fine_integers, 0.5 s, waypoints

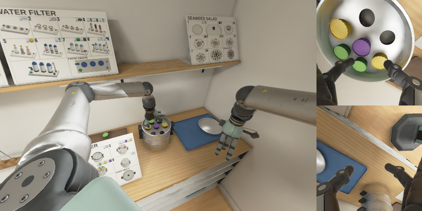R 618 -33 281, 0 0 -100, -100 -5 0, 62, tips 0 -41 145, 23 100 132, 0 39 146, -23 100 132. L 554 411 219, 22 9 -97, -96 18 -20, 57, tips 0 38 145, 23 -102 129, 0 -37 146, -23 -103 129. Base. Head 36 35. Camera 128 54 772, 66 47 -58, 58 -81 0
61830,-3252,28107,-22735,21671,87,6160,0,-4060,14514,2303,9961,13186,0,3871,14624,-2303,9958,13188,55435,41095,21870,-18711,22246,-1048,5727,0,3832,14454,2303,-10245,12935,0,-3665,14612,-2303,-10256,12927,0,0,0,6212,6185

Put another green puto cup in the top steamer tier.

61815,-3246,28115,-22712,21674,103,6158,0,-4053,14523,2303,10247,12902,0,3873,14627,-2303,10247,12902,41086,54592,20332,-20181,21693,-1407,5776,0,3872,14457,2303,-10236,12945,0,-3701,14616,-2303,-10253,12943,-2,11,-1,6191,6190
